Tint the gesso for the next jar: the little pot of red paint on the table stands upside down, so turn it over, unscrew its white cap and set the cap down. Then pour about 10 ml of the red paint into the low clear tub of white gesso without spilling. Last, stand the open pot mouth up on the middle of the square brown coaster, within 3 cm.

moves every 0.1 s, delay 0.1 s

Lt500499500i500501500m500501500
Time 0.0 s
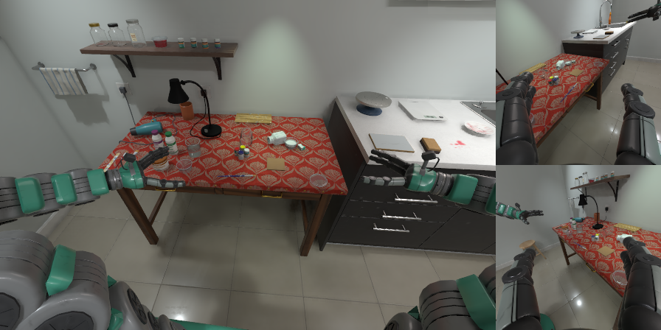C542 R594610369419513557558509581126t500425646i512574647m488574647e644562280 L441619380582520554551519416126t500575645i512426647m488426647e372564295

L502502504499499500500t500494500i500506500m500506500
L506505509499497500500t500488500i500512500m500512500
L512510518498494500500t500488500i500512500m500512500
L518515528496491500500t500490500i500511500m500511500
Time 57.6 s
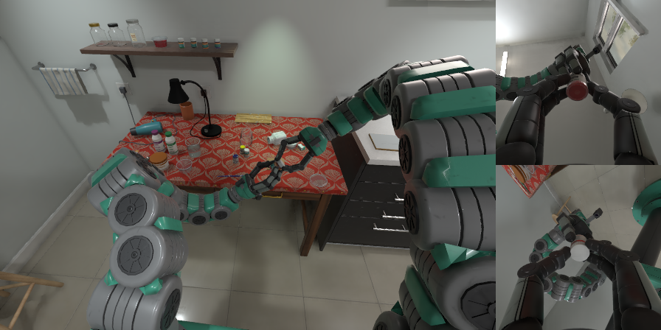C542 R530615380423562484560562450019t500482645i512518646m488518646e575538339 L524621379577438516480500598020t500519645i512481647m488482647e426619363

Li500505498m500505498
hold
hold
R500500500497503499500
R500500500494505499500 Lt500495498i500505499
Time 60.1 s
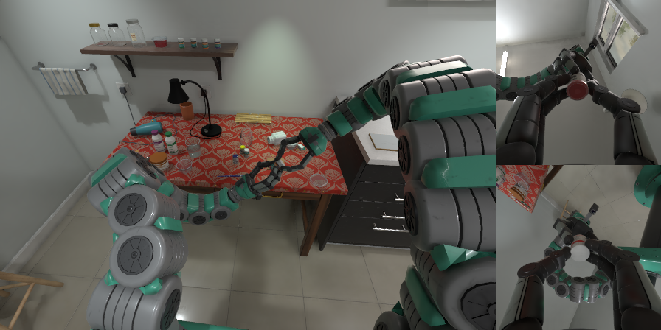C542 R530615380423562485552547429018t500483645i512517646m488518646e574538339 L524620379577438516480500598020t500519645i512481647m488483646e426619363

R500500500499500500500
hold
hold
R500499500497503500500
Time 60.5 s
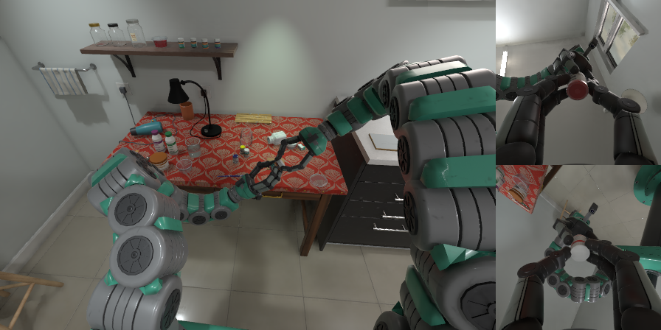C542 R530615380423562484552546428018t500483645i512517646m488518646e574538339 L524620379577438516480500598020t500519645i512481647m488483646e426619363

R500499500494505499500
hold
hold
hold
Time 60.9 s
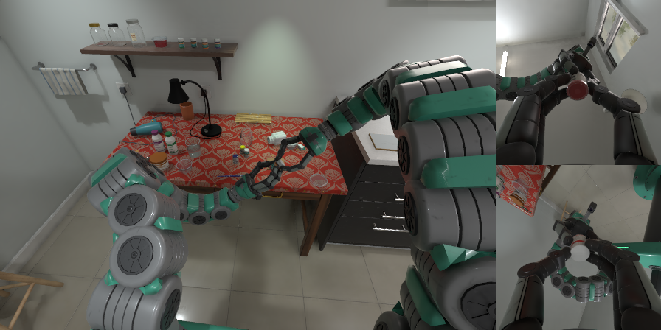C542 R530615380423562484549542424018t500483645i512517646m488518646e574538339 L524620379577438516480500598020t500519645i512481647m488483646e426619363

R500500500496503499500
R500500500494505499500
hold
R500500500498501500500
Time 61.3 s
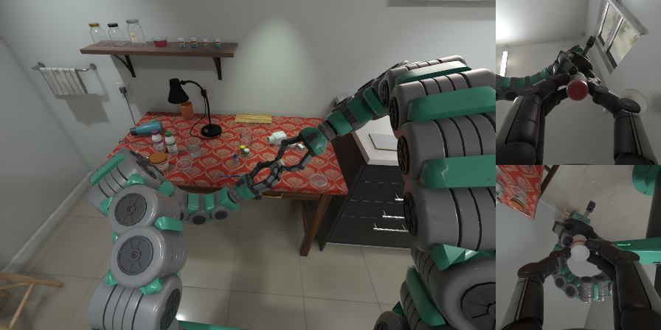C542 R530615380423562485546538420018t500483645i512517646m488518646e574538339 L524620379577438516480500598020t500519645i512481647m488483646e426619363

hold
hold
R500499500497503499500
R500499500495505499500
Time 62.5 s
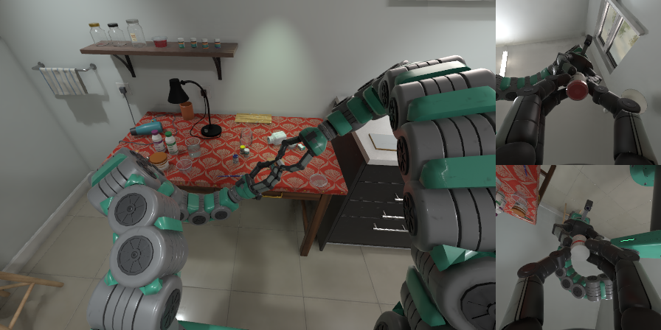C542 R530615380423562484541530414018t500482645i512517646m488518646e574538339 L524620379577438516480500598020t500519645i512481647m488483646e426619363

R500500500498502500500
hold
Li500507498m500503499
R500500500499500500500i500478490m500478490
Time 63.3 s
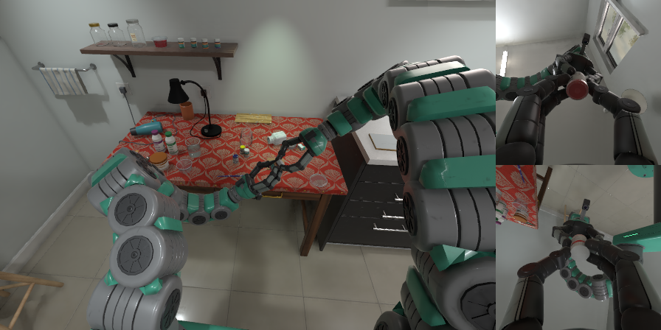C542 R530616380423562484536522410018t500482645i512517646m488518646e574538339 L524620379577438516480500598019t500519645i512481647m488484646e426619363

hold
R500499500496503499500
R500499500494505499500
Lm500501500
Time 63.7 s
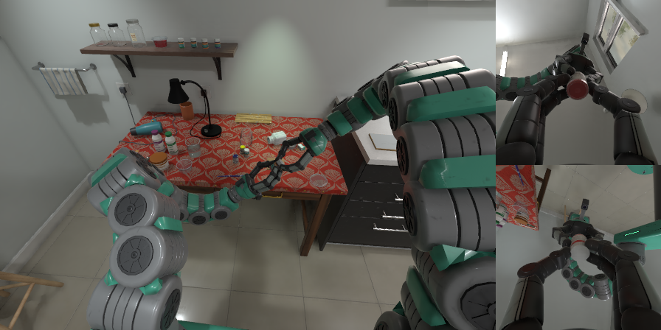C542 R530615381423562484534519408018t500482645i512517646m488518646e574538339 L524620379577438516480500598019t500519645i512481647m488485646e426619363

R500500500498501500500
hold
hold
R500499500497503499500
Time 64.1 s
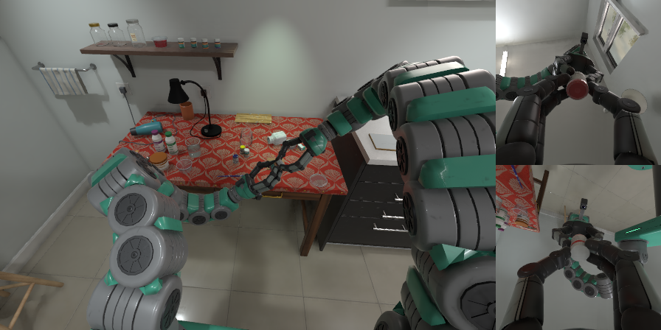C542 R530616381423562484533517407018t500482645i512517646m488518646e574539340 L524620379577438516480500598019t500519645i512481647m488484646e426619363

R500499500494505499500
hold
hold
hold
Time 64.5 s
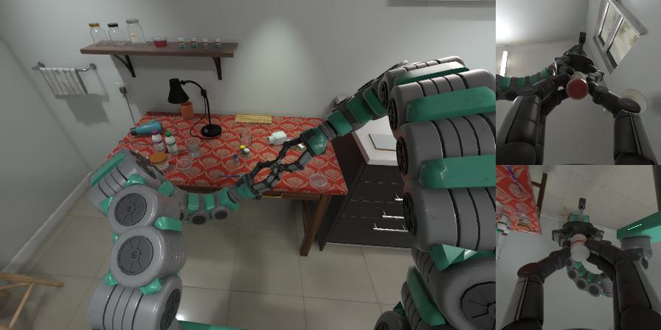C542 R530616381423562484529511405018t500482645i512517646m488518646e574539340 L524620379577438516480500598019t500519645i512481647m488485646e426619363

R500500500497503499500
R500500500494505499500
R500499500495504499500
hold
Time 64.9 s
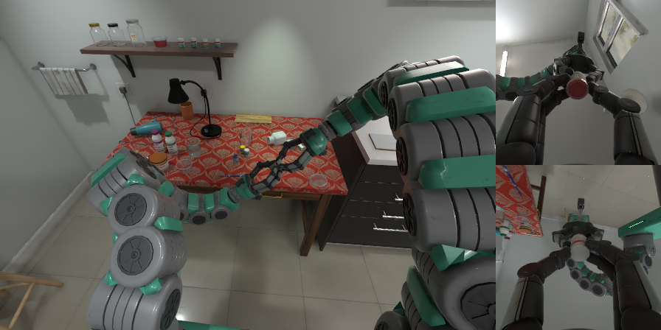C542 R530616381423562484525506403018t500482645i512517646m488518646e574539339 L524620379577438516480500598019t500519645i512481647m488485646e426619363

hold
hold
R500500499497503500500
R500500499494505499500
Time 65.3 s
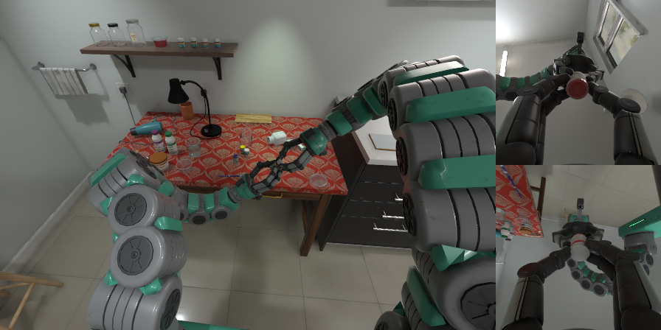C542 R530616381423562484524505403018t500482645i512517646m488518646e573538339 L524620379577438516480500598019t500519645i512481647m488485646e426619363

hold
R499499500498501500500
hold
Li500508497m500499500
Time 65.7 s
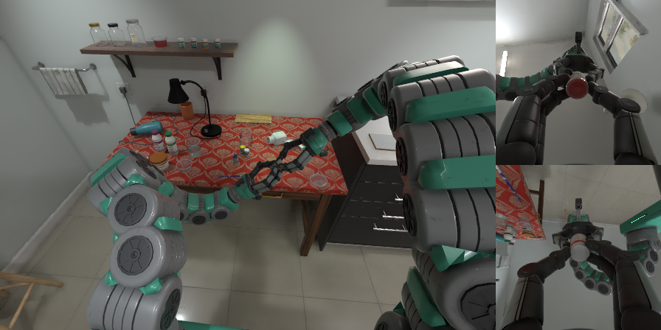C542 R530616380423562484520501402018t500482645i512517645m488518646e573538339 L523620379577438516480500598019t500519645i512480647m488485646e426619363

R500500500499501500500
R500500500496503500500
R500499500494504499500
R500499500496503499500
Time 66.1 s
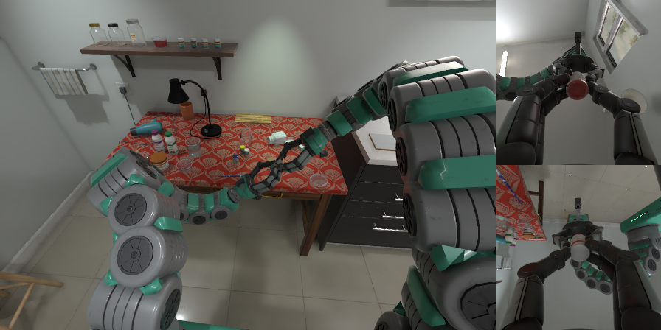C542 R530616380423562484518497402018t500482645i512517645m488518646e573539339 L524620379577438516480500598020t500519645i512481647m488483646e426619363

R500500500 Li500507498m500503500
hold
hold
R500500500496503500500
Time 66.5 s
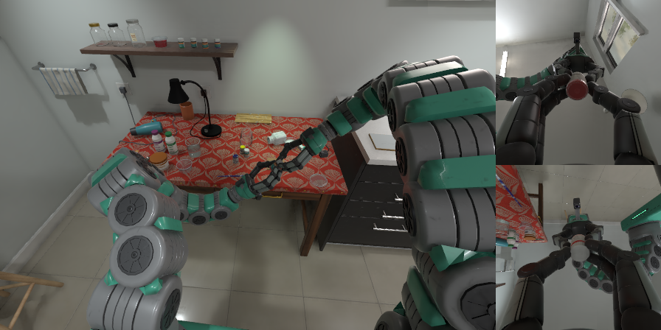C542 R530616380423562484516495401018t500482645i512517645m488518646e573539339 L524621379577438516480500598020t500519645i512481647m488483647e426619363

R500500500494505499500
R500500500496504499500
hold
hold
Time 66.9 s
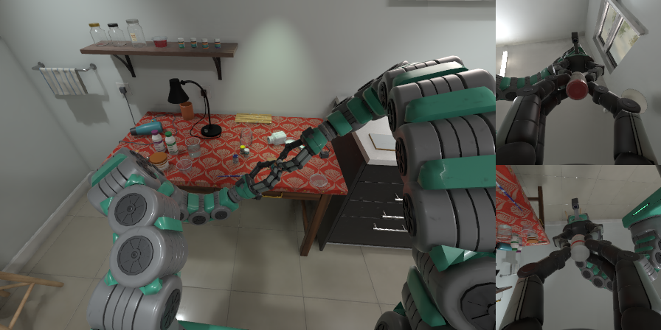C542 R530616381423562485511490401018t500482645i512517645m488518646e573539339 L524621379577438516480500598020t500519645i512481647m488484647e426619363

R500499500496503499500e497502500
R500500500494505499500
R500500500
R500500500498501500500
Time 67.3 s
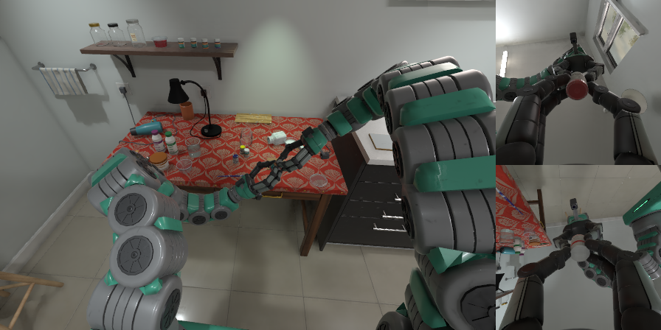C542 R530616380423562485507485401018t500482645i512517645m488518646e572539339 L524620379577438516480500598020t500519645i512481647m488484647e426619363

hold
hold
Lt500496498i500506498m500501499
Lt500499500i500502500m500501500
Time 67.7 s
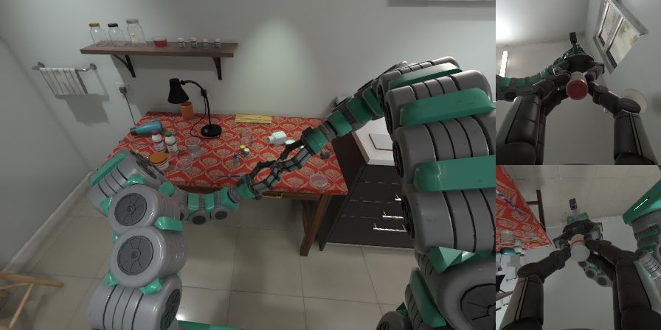C542 R530616380423562484507484402018t500482645i512517645m488518646e572539340 L524620379577438516480500598020t500519645i512481647m488484647e426619363

Lt500501500i500499500m500499500
Lt500501500i500499500m500498500
Lt500502500i500498500m500497500
Lt500503500i500498500m500497500
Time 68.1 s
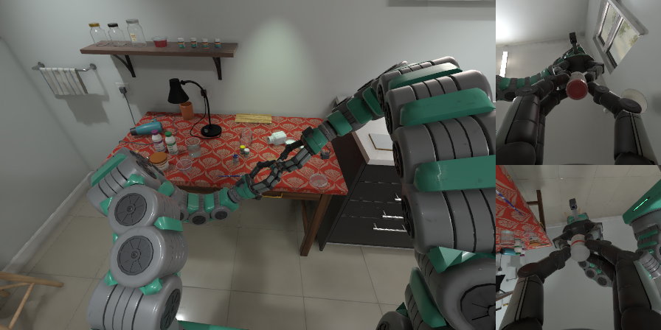C542 R530616380423562484507484402018t500482645i512517645m488518646e572539339 L524621379577438516480500598023t500520645i512479647m488482647e426619363

Rt500522490i500483494m500481492 Lt500506500i500495500m500493500
Rt500519492i500485495m500484493 Lt500504500m500491499
Lt500503500i500497499m500494499
Ri500484494 Lm500498500
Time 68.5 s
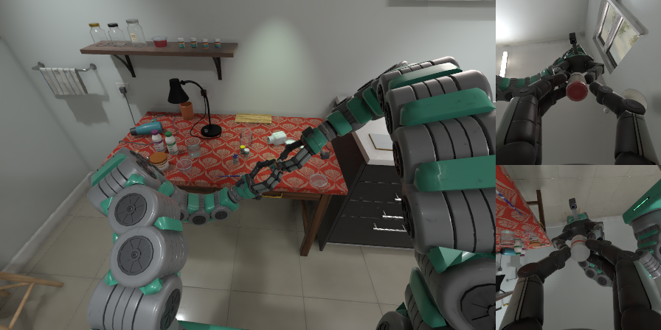C542 R530616380423562484507484402019t500482645i512518646m488518646e572539339 L524621379577438516480500598033t500525645i512475647m488475647e426619363

hold
hold
R500500500501500500500
R500500500505497501500
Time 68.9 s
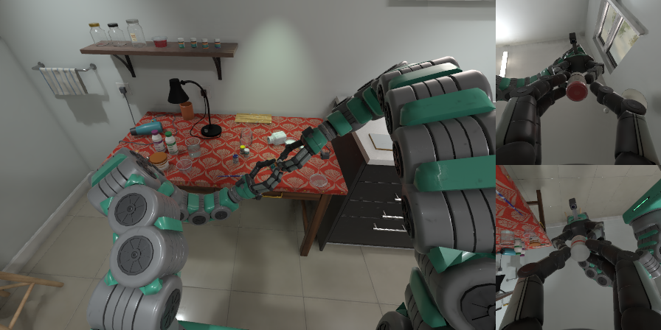C542 R530616380423562484507484402019t500482645i512518646m488518646e572539339 L524621379577438516480500598035t500526645i512474646m488474647e426619363

R500499500508493502500 L499500500
R500500500510491502500
R500500500511491502500
R500500500511491503500
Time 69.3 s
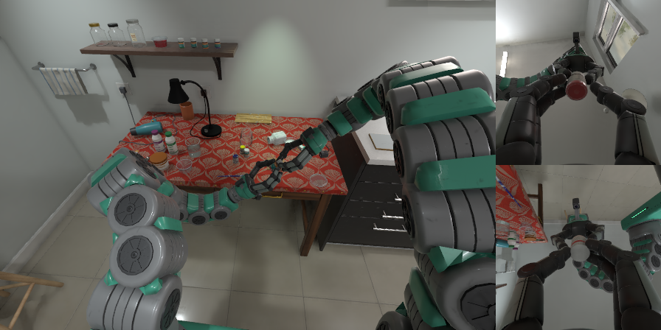C542 R530616380423562484517496402019t500482645i512518646m488518646e573539339 L523621379577438516480500598035t500526645i512474646m488474647e426619363

R500500500510492503500
R500500500507495501500
hold
hold
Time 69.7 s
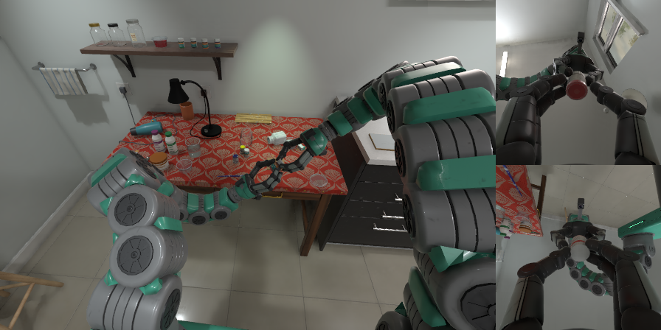C542 R530615381423562485526508404019t500482645i512518646m488518646e573539339 L523621379577438516480500598035t500526645i512474646m488474647e426619363

hold
Lt500496500i500504500m500505500
hold
Lt500496500i500504500m500505500
Lt500496500i500504500m500505500
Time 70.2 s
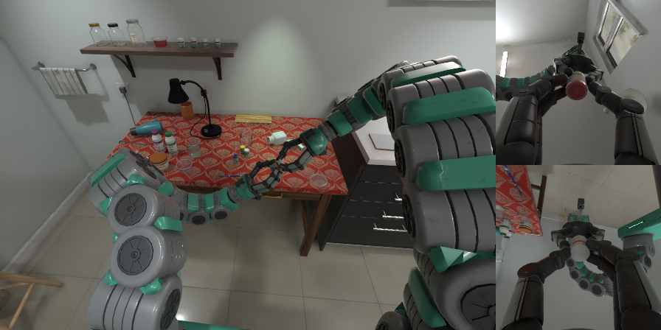C542 R530616380423562485526508404019t500482645i512518646m488518646e573539339 L523621379577438516480500598028t500523645i512477646m488478647e426619363

Lt500496500i500504500m500505500
Lt500496501i500504501m500505500
Lt500496500i500504500m500501499
Lt500495498i500503499m500505498
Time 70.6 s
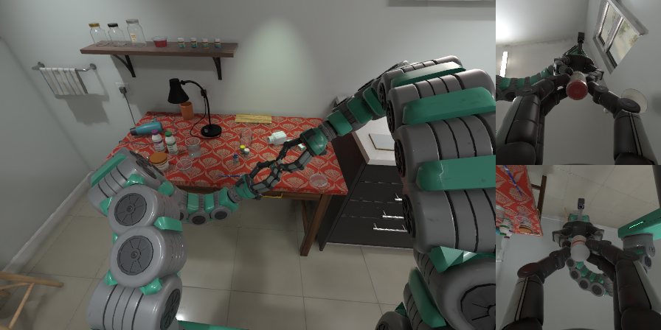C542 R530615381423562485526508404019t500482645i512518646m488518646e573539339 L523621379577438516480500598021t500519646i512481647m488482647e426619363

Lt500484493i500512495m500514495
Lt500475487i500520491m500522491
Lt500473486i500522491m500523490
Lt500473486m500523490
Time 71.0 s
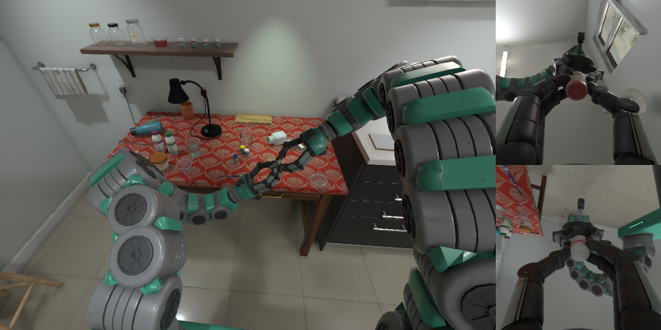C542 R530616380423562485526508404019t500482645i512518646m488518646e573539339 L523620379577438516480500598017t500517645i512482646m488483646e426619363

hold
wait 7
R501501500506495502500
R502502500511491503500
R502501500508493502500 L500500500
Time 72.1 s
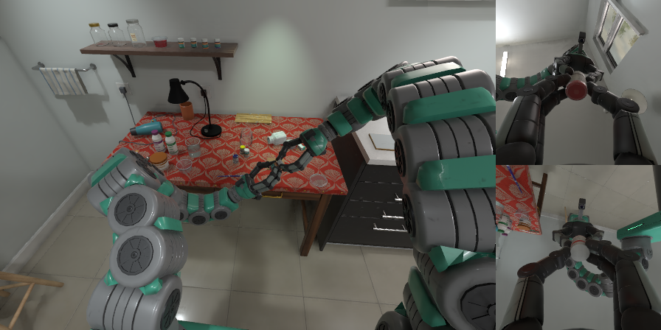C542 R530616381423561484532516407019t500482645i512518646m488518646e574539340 L524621379577439516480500598017t500517644i512482646m488483646e426619363

R501501500t500522490i500481492m500483493
Rt500525488i500479491m500481492
Rt500528486i500477490m500478491
R501500500501499500500
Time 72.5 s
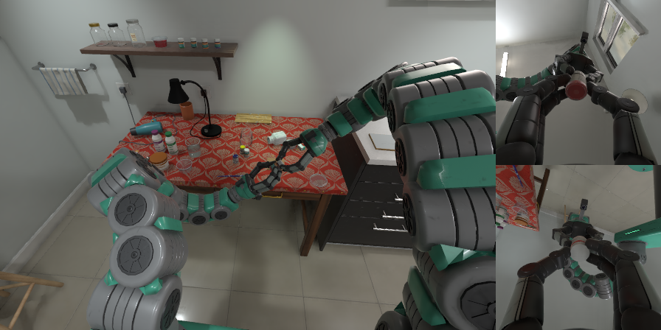C542 R530616381423561484534518408019t500482645i512518646m488518645e574539340 L524621379577439516480500598017t500517644i512482646m488483646e426619363

R501501499503498500500
R502501499505497500500
hold
R501501500
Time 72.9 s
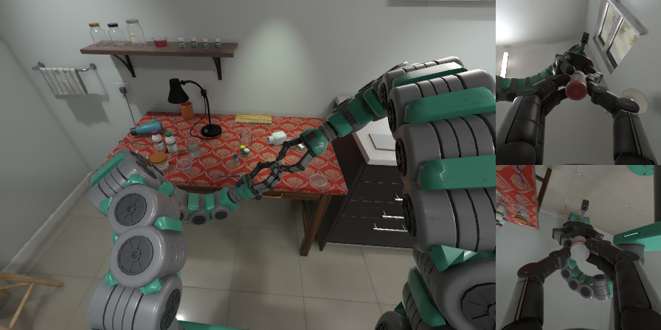C542 R531616380423562485536522409018t500482645i512517646m488517645e574539339 L524621379577439516480499598017t500516644i512482646m488484646e426619363

hold
hold
R501501500503497501500
R501501500505496501500
R501501500504497501500
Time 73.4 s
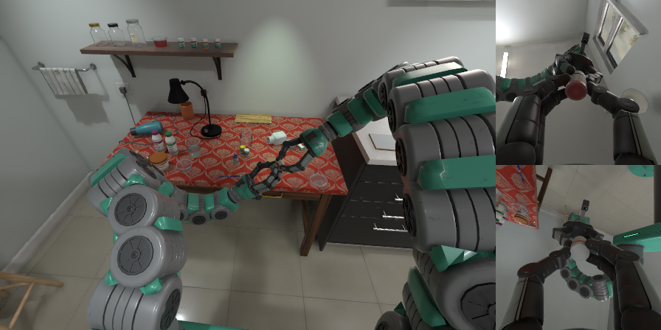C542 R530616381423562485537524410018t500482645i512517646m488517645e574539340 L524621379577439516480499598017t500516644i512482646m488484646e426619363

Li500522491
Rm500481492
hold
R502501499
R502502499502498500500
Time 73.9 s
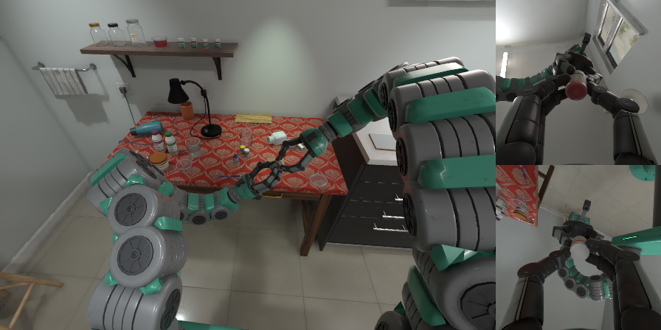C542 R530616381423561485539527412018t500482645i512518646m488517645e574539340 L524621379577439516480500598017t500517644i512482646m488484646e426619363

R503502498504496500500
hold
R502501499502498500500
hold
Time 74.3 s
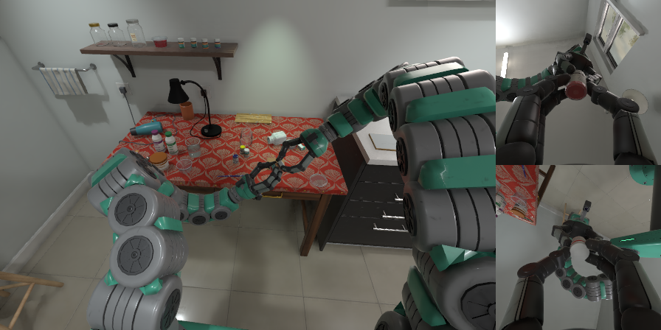C542 R531616380423562484541530414018t500482645i512518646m488516645e574539339 L524621379578439516480499598017t500516644i512482646m488484646e426619363

hold
R502502499503498500500
R502502499504497501500
R502501499503497501500
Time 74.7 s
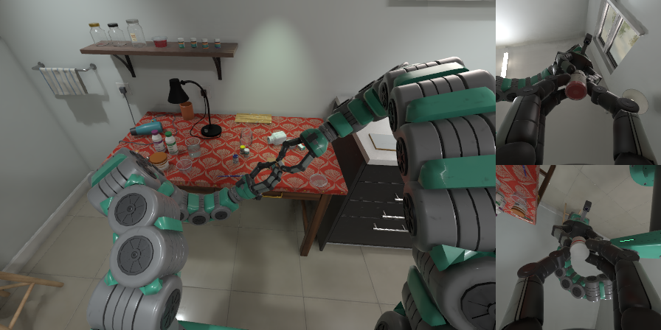C542 R531616380423562485542532415018t500482645i512518646m488516645e574539339 L524621379578439516480499598017t500516644i512482646m488484646e426619363

R502501499502498500500
hold
hold
R502501499503497500500
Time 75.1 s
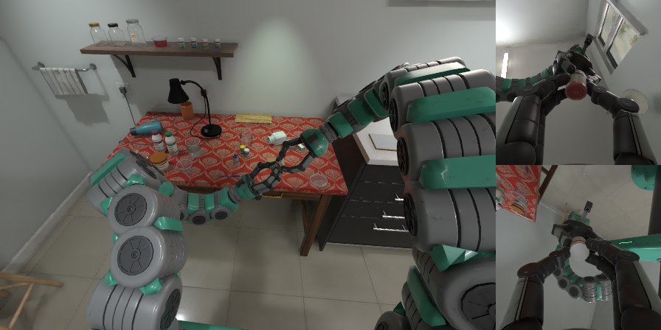C542 R531616380423562485544534417018t500482645i512518646m488516645e574539339 L524621379578439516480499598016t500516644i512482646m488484646e426619363

R502502499504496501500
R502502499504497501500i500476489m500482493
R502502499502498500500
hold
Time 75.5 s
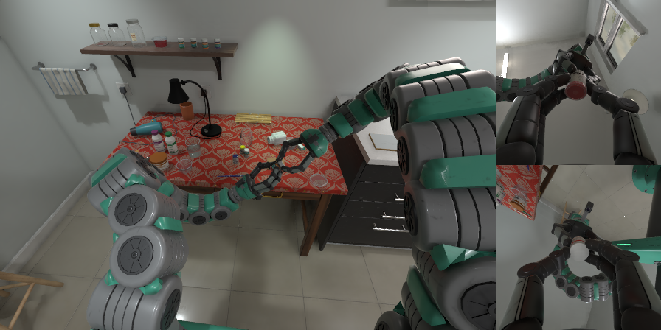C542 R531616380422561485546538420018t500482645i512518646m488516645e574539339 L524621379578439516480499598016t500516644i512482646m488484646e426619363

hold
R502501499503498500500
R502501499505496501500
hold
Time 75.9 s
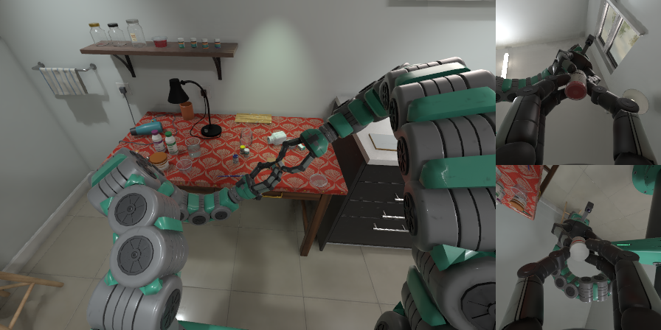C542 R531616380423562485547539420018t500482645i512518646m488516645e574539339 L524621379578439516479499598016t500516644i512482646m488484646e426619363

hold
Rm500484494
hold
R502502499501498500500
R502502499503497500500
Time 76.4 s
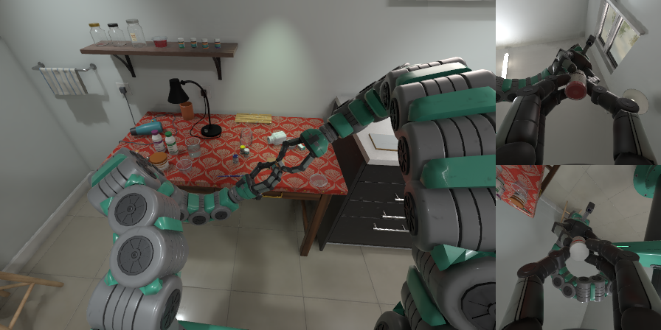C542 R531616380422561485548541422018t500482645i512518646m488515645e575539339 L524621379578439516479499598016t500516644i512482646m488484646e426619363

R502502500505496500500
hold
hold
hold
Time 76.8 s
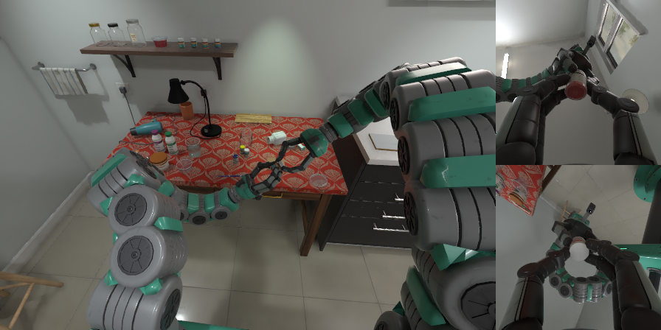C542 R531617380423561485550544425018t500482645i512518646m488515645e575539339 L524621379578439516479499598016t500516644i512482646m488484646e426619363

R502501499503497500500
R502502499504496501500
R502502499504497500500
hold
hold
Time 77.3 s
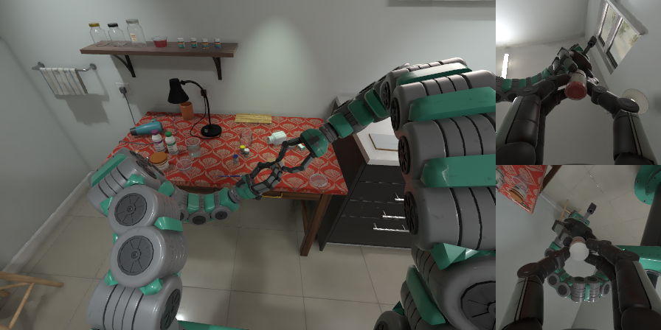C542 R531617380422561485551547428018t500481645i512518646m488515645e575539339 L524621379578439516479499598016t500516644i512482646m488484646e426619363

Ri500475488m500486495
R502502499501498500500
R502502499503497500500
R502502499504496501500
hold
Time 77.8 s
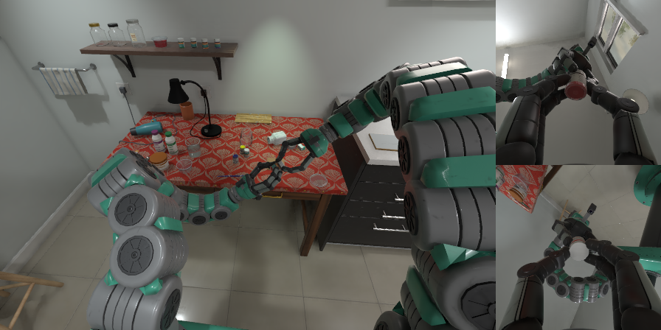C542 R531616380423561485552548430018t500481645i512518646m488515645e575539339 L524621379578439516479499598016t500516644i512482646m488484646e426619363

R501502500502498500500
hold
hold
R502501499503497500500
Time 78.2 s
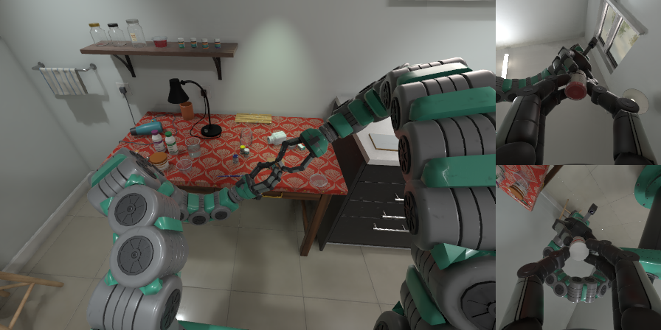C542 R531616380422561484553550431018t500481645i512518646m488515645e575539340 L524621379578439516479499598016t500516644i512482646m488484646e426619363

R502501499505496500500
R502502500
Lt500475487
R502502500502498500500
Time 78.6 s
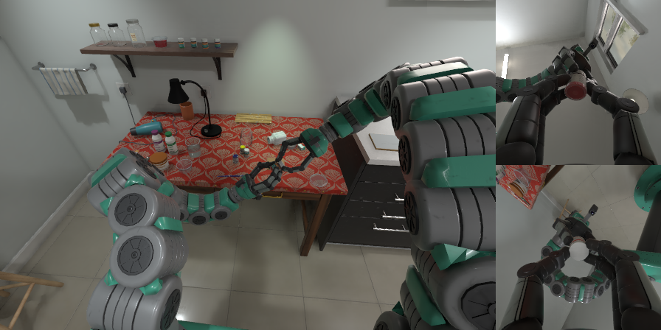C542 R531616380423561485554552434018t500481645i512518646m488514645e575539339 L524621379578439516479498598017t500516644i512482646m488484646e426619363

hold
hold
R502502499503497500500
R502502500505496500500t500529485m500487496
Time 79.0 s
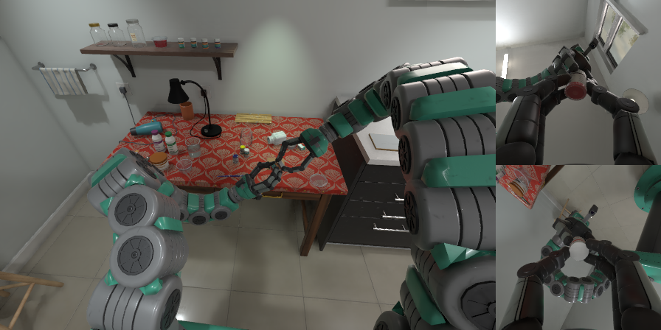C542 R531616380423561485554552434018t500481646i512518646m488514645e575539339 L524621379578439516479498598017t500516644i512482646m488483646e426619363

hold
hold
hold
R501501500503497501500 Li500526488m500515493
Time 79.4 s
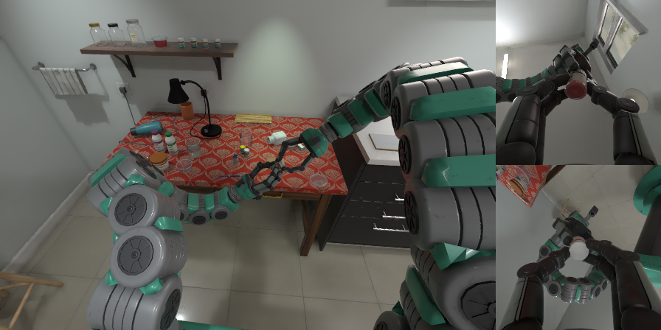C542 R531617380423562485556554437018t500481645i512518646m488515646e575539340 L524621379578439516479499598015t500516644i512480646m488488645e426619363

R501501500504496501500
R501501500504497501500
hold
hold
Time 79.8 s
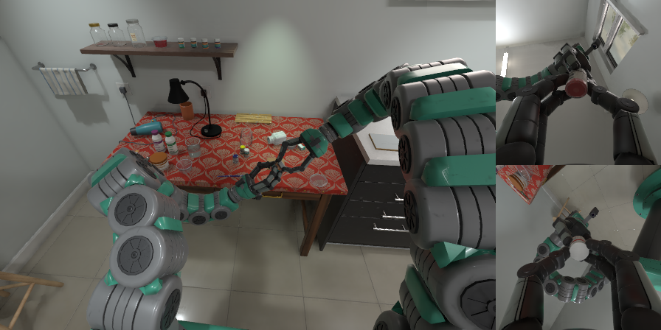C542 R531617380423561484557557441018t500481645i512518646m488515646e575539340 L524621379577439516479499598014t500516644i512480646m488489645e426619363

R500499500495504498500 Lm500513494
R500498500491507498500
R500499500493506498500
hold
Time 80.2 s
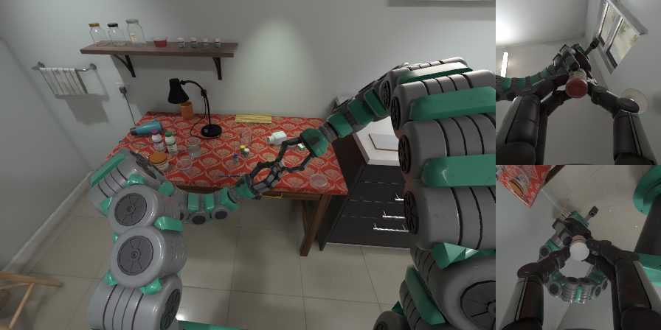C542 R531617380423562484555552435018t500482645i512518646m488515646e575539340 L524621379577439516480499598014t500516644i512480646m488490645e426619363

hold
Li500527488m500512495
Lt500481491i500521492m500509497
Lt500493498i500507498m500503499
Lt500501500i500499500m500499500
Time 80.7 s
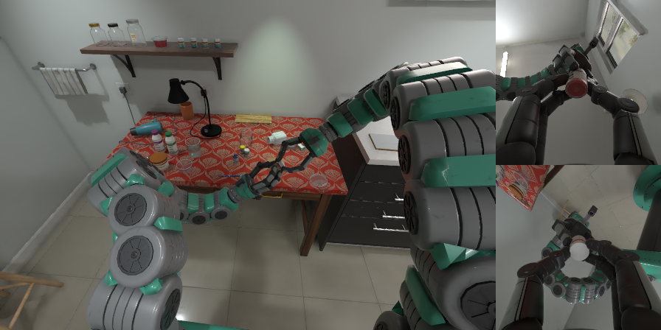C542 R531617380423562485554550433018t500482645i512518646m488515646e575539340 L524621379577439516480500598014t500516644i512480646m488489645e426619363

Lt500501500i500499500
R500500500 Lt500501500i500498500m500498500
Lt500501500i500498500m500498500
Lt500505499i500495499m500492500
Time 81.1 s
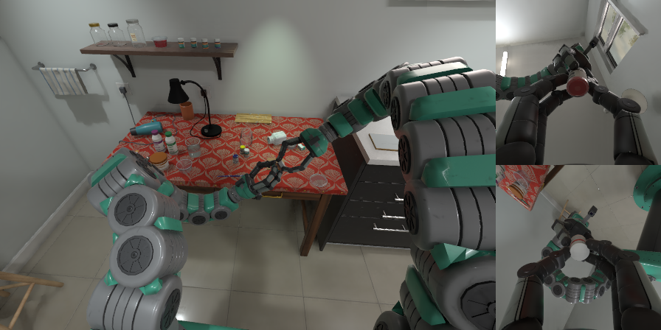C542 R531617380423562485554550433018t500482645i512518646m488516646e575539339 L523620379577438516480500598020t500519645i512477647m488487645e426619363

Ri500474487m500484494 Lt500508500i500494500m500489501
Li500496500m500489501
Lt500504501i500500501
Li500501500m500496501
